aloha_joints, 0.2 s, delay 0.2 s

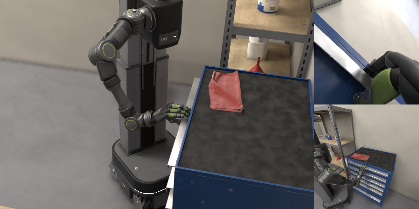R joints 81 63 46 83 69 -77 -166, 514 -175 915, 69 68 -26, 18 18 97, 46, tips 16 19 114, 25 81 114, 6 81 114, -12 81 112, -28 82 98. Torso joints 768. Camera 1634 -1031 1976, -68 44 -58, 53 85 2
[1.414, 1.107, 0.799, 1.457, 1.212, -1.347, -2.892, 0.55, 0.016, 0.019, 0.114, 0.025, 0.081, 0.114, 0.006, 0.081, 0.114, -0.012, 0.081, 0.112, -0.028, 0.082, 0.098, 0.768]

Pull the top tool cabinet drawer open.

[1.415, 1.109, 0.799, 1.460, 1.211, -1.345, -2.892, 0.42, 0.016, 0.026, 0.114, 0.025, 0.076, 0.114, 0.006, 0.076, 0.114, -0.012, 0.076, 0.112, -0.028, 0.078, 0.099, 0.768]
